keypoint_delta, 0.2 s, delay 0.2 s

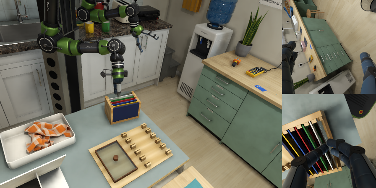R -46 648 844, 4 100 3, -20 -2 98, 0, tips 0 -8 146, 12 4 145, -12 10 148. L 115 541 1266, 75 61 -27, -57 79 20, 126, tips 0 75 145, 12 -74 147, -12 -74 147. Base. Camera 779, 7 60 79, 99 -12 0

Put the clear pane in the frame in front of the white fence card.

R500501500501501495499501504t500496500i500504500m500504500 L500500500i500500500m500500500 B500500500
